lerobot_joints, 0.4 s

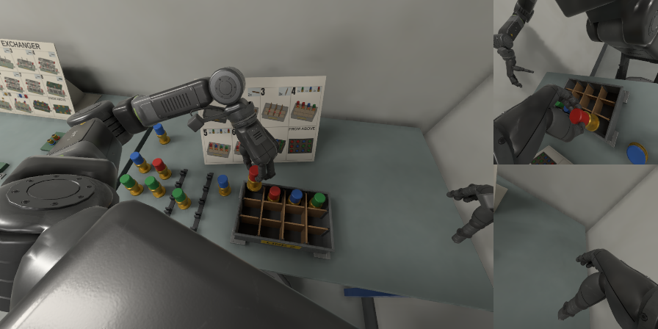R joints 64 78 -72 123 -127 61 -128, 426 -329 1025, 0 0 -100, 100 1 0, 96, tips 15 -12 123, 21 106 124, 4 106 125, -13 107 122, -28 104 102. L joints 51 52 -51 121 102 -82 -50, 307 142 1036, 0 0 -100, 33 94 0, 24, tips 15 -27 124, 24 -66 126, 6 -66 125, -10 -43 56, -22 -42 51. Torso joints 395. Base. Head 28 56. Camera 54 32 1475, 49 26 -83, 47 -88 0
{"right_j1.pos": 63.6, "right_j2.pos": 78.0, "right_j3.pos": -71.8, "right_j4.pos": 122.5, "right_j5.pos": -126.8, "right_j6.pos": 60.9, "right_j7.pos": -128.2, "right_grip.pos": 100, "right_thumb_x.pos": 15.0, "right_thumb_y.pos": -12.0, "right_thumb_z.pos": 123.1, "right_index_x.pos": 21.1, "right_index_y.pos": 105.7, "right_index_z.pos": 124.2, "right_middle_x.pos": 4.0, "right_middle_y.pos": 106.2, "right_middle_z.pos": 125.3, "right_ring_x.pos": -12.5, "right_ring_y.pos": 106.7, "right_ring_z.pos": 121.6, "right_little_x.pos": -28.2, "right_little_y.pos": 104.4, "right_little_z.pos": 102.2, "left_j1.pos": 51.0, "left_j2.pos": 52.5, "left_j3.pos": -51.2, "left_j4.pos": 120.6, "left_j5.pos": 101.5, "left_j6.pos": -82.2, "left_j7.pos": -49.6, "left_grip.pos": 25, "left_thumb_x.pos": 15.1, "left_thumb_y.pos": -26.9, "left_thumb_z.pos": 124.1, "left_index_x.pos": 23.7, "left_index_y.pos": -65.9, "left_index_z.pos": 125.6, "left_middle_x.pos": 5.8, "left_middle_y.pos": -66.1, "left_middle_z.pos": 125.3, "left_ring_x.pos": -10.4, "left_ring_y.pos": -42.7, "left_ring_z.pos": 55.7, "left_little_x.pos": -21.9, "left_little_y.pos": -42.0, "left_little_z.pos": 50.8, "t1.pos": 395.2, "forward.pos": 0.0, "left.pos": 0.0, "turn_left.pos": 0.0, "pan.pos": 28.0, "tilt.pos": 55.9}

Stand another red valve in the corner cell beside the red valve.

{"right_j1.pos": 63.5, "right_j2.pos": 78.0, "right_j3.pos": -71.8, "right_j4.pos": 122.6, "right_j5.pos": -126.8, "right_j6.pos": 60.8, "right_j7.pos": -128.2, "right_grip.pos": 100, "right_thumb_x.pos": 14.9, "right_thumb_y.pos": -11.9, "right_thumb_z.pos": 123.1, "right_index_x.pos": 21.1, "right_index_y.pos": 105.6, "right_index_z.pos": 124.2, "right_middle_x.pos": 3.9, "right_middle_y.pos": 106.2, "right_middle_z.pos": 125.3, "right_ring_x.pos": -12.6, "right_ring_y.pos": 106.7, "right_ring_z.pos": 121.6, "right_little_x.pos": -28.2, "right_little_y.pos": 104.3, "right_little_z.pos": 102.2, "left_j1.pos": 49.4, "left_j2.pos": 51.8, "left_j3.pos": -52.3, "left_j4.pos": 119.3, "left_j5.pos": 100.2, "left_j6.pos": -81.9, "left_j7.pos": -52.7, "left_grip.pos": 10, "left_thumb_x.pos": 16.8, "left_thumb_y.pos": -46.2, "left_thumb_z.pos": 118.2, "left_index_x.pos": 22.2, "left_index_y.pos": -56.5, "left_index_z.pos": 123.1, "left_middle_x.pos": 5.7, "left_middle_y.pos": -56.0, "left_middle_z.pos": 121.3, "left_ring_x.pos": -10.6, "left_ring_y.pos": -42.9, "left_ring_z.pos": 55.7, "left_little_x.pos": -21.5, "left_little_y.pos": -42.0, "left_little_z.pos": 50.8, "t1.pos": 395.2, "forward.pos": -0.1, "left.pos": -0.1, "turn_left.pos": 0.0, "pan.pos": 28.0, "tilt.pos": 55.9}
